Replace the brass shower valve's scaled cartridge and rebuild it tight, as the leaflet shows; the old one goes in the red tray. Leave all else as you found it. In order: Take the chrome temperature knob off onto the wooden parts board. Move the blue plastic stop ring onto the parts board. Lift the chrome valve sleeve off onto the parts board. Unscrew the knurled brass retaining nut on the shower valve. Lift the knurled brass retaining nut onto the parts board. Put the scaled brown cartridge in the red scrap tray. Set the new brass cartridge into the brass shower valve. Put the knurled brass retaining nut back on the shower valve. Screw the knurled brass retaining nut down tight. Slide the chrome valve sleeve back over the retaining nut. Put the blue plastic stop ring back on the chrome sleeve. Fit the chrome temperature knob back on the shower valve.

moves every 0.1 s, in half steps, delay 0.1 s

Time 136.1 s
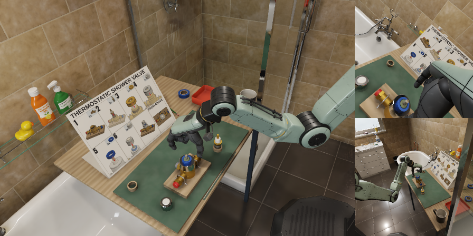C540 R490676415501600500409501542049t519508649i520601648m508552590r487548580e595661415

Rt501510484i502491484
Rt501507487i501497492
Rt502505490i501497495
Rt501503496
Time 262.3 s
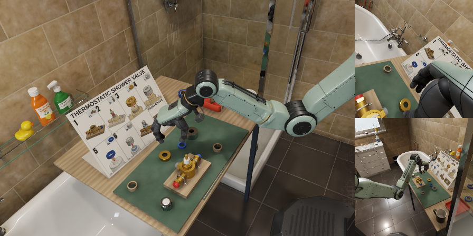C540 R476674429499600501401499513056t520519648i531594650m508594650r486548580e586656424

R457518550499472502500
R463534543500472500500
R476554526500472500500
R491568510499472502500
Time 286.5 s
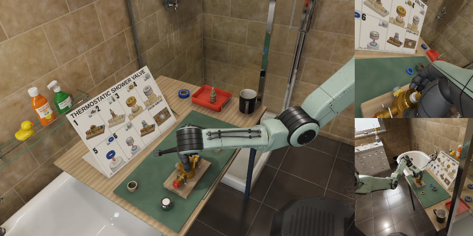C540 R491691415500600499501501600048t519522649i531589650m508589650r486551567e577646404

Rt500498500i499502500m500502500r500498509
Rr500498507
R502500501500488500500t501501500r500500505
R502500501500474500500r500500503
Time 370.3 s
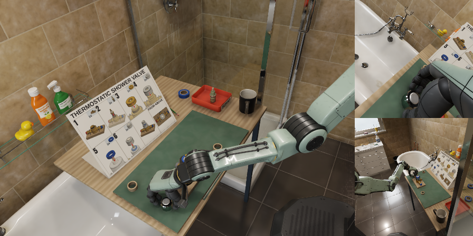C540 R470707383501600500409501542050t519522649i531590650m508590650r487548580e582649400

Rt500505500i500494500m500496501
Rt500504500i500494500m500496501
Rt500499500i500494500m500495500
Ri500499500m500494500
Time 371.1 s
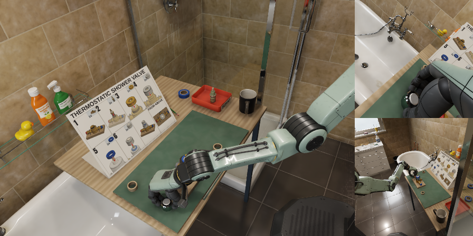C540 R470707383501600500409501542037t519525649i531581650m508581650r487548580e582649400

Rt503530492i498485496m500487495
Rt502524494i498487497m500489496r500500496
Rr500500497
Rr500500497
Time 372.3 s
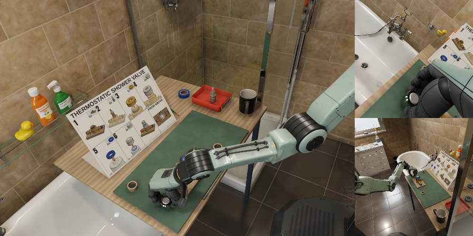C540 R470705383501600500409501542033t519528649i531580650m508581650r487550568e582650400

R500450500
R498440499t503526493i498486496m499488496
R500434500t503530491i498484495m499486495
R500432500t504533490i498482494m499485494
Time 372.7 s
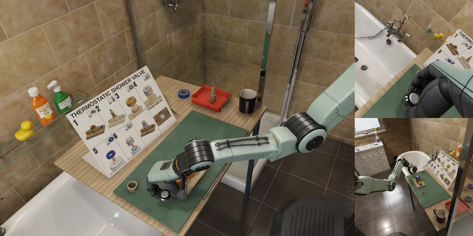C540 R470694383500600500409500542033t519528649i531580650m508581650r487551567e582649400

R499430502
R503432505
R507438510
R517452528
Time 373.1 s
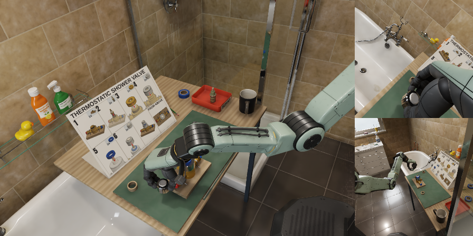C540 R470679384500600500409500542033t519528649i531579650m508580650r487551567e579647400

R525468545
R532486555
R535494558
R537496560
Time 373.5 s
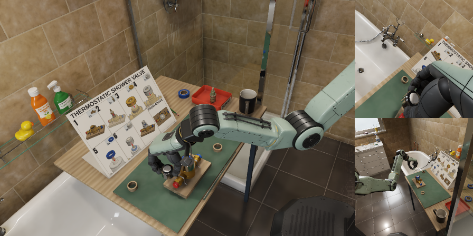C540 R475671392500600500409500542032t519528649i531579650m508580650r487551567e581650403

R537498559
R536498556
R534498556
R530502548
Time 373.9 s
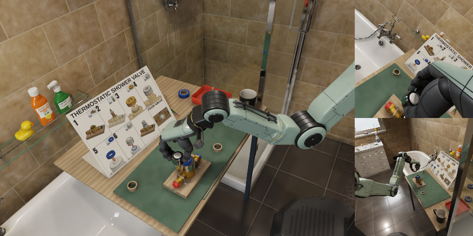C540 R484671405500600500409500542032t519528649i531579650m508580650r487551567e588656410

R524508538
R516514525
R508516517
R504514507
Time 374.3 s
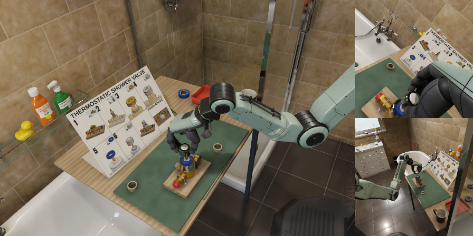C540 R489673414500600500409500542032t519528649i531579650m508580650r487551567e592660414

R502510501
hold
R500500500
hold
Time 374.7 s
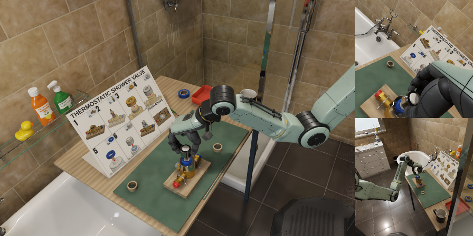C540 R490675415501600500409501542032t519528649i531579650m508580650r487551567e594661415

hold
R500500500
R500502500
R500502500
R500504500
R500504500
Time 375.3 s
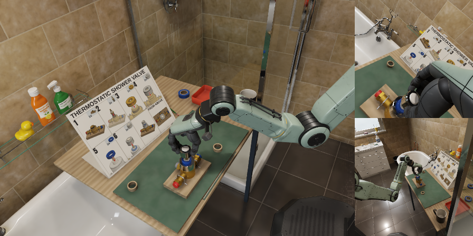C540 R490676415501600500409501542032t519528649i531579650m508580650r487551567e594661415

R500504500
hold
R500504500
R500504500
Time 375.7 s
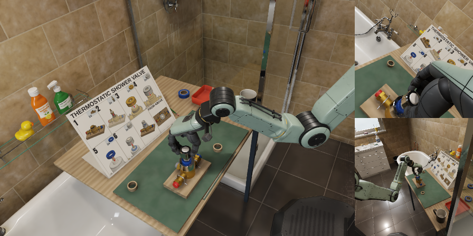C540 R489676415501600500409501542032t519528649i531579650m508580650r487551567e594661415

R502504501
R502504501
R500504500
R500504500
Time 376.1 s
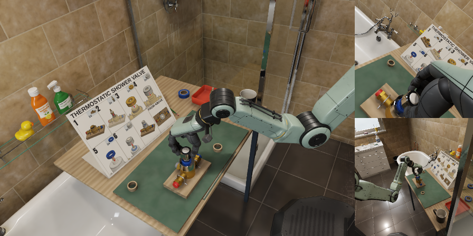C540 R490678415501600500409501542032t519528649i531579650m508580649r487551567e595661415

R499506502
R499506502
R500506500
R500506500m500487495
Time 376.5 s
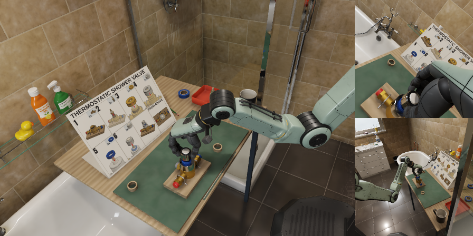C540 R490679415501600500409501542032t519528649i531579650m508580649r487551567e595662415

hold
hold
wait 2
R500502500
hold
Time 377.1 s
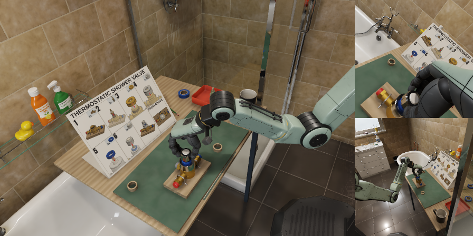C540 R490680415501600500409501542033t519528649i531579650m508580650r487551567e595662415

R500504500
R500504500
R500504500
R500504500
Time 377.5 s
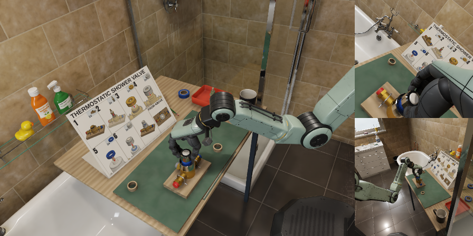C540 R490681415501600500409501542033t519528649i531579650m508580650r487551567e596662415

R500504500
R500504500
hold
R500504500
R500506500
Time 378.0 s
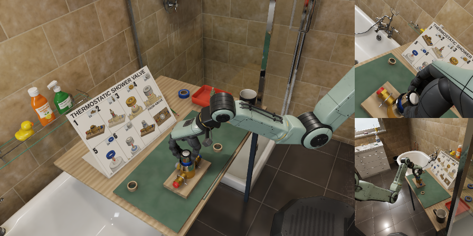C540 R490681415501600500409501542033t519528649i531579650m508580650r487551567e596662415

R500506500
R500506500
R498508499
hold
R499510502t506533489
R498512501
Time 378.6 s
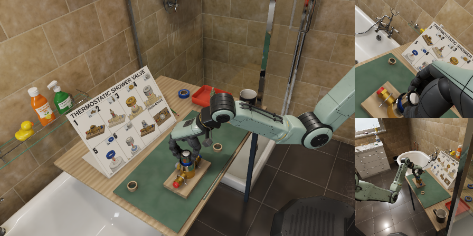C540 R490682415500600500409501542032t519528649i531579650m508580649r487551567e596662415

hold
R498514499
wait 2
R498510499
R498506499
R500504500
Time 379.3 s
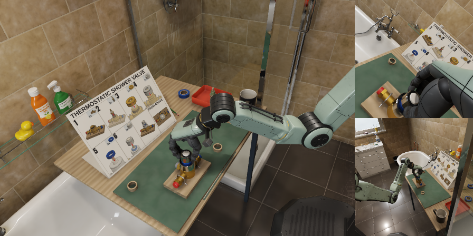C540 R490682415500600500409500542032t519528648i531579650m508580649r487551567e596662415

R500502500
R500498500
hold
R500498500
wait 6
R500496500
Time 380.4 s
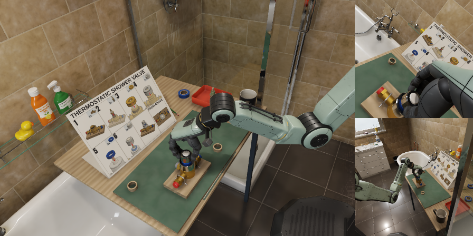C540 R490682415501600500409501542033t519528648i531579650m508580649r487551567e596662415

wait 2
Rt503517496i498491497m499493498
Rt500501500i500500501m500499500
Rt500499500i500501500m500501500
hold
Rt500500499i500501499m500501499
hold
Rt500496500i500505500m500505500r500500501
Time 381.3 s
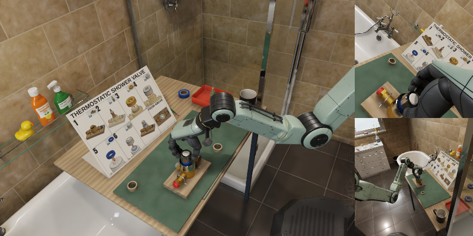C540 R490681415501600500409501542038t519525648i532581650m508582650r487551567e596662415

Rt501494500i500508500m500508500r500498506
Rt500496500i499507500r500499506
Rt500500501m500503500r500499506
Rr500499506
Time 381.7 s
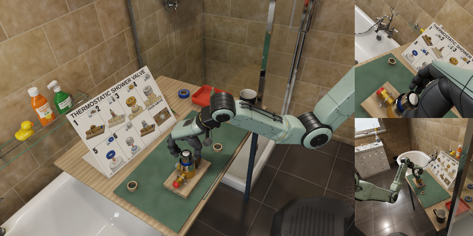C540 R490681415501600500409501542050t519520648i531589650m508590649r487550573e596662415

Rr500499505
Rt500501500r500499504
hold
hold
R500494500t500497499i500504500m500504500
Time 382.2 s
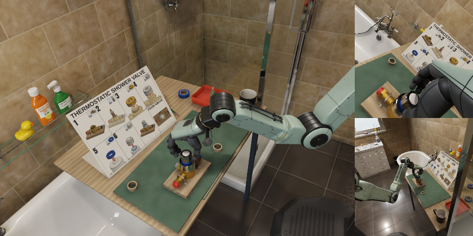C540 R490681415501600500409501542048t519522649i531589650m508590650r487548579e596662415

R500488500t500493500i500507500m500507500
R500478500t500490500i500510500m500510500
R501468498t500489500i500511500m500510500
R501456498t500489500i500511500m500511500
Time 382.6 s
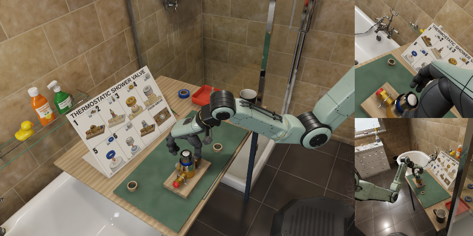C540 R490679415501600500409501542061t519516649i531596650m508596650r487548579e595662415

R501448496t500489500i500511500m500511500
R505448483t500489500i500510500m500511500
R512454466t500489500i500510500m500511500
R518472451t500489500i500510500m500511500
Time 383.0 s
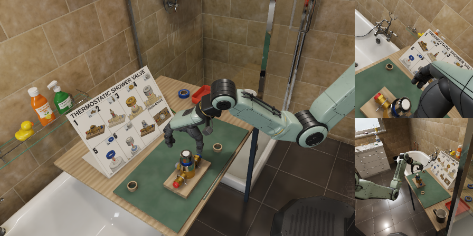C540 R490668413500600500409500542089t519502649i531611650m508610650r487548579e591659414

R520488443t500489499i500507501m500511500
R521498442t500492499m500508500
R520500439i500505499
R520502439
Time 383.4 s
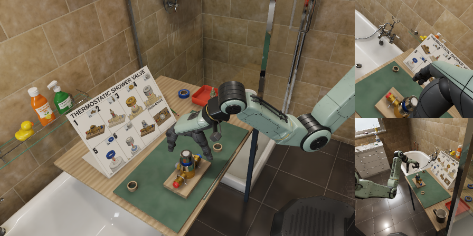C540 R494664401500600500409500542115t519488648i531621650m508624650r487548579e591658408

R522502440
R523502440
R522502438
R522500440
